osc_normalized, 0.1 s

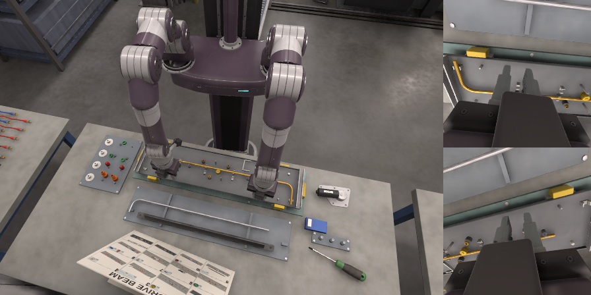R 427 -186 93, -1 -1 -100, -21 -98 1, 24. L 469 168 93, -1 1 -100, -20 -98 -1, 24. Base. Camera 805 87 1015, -49 -8 -87, -12 99 -2

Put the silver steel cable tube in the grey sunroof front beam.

[0.060, -0.067, 0.000, 0.001, -0.002, 0.279, 0.50, 0.060, -0.064, 0.000, -0.008, -0.001, 0.266, 0.50, 0.000, 0.000, 0.000]
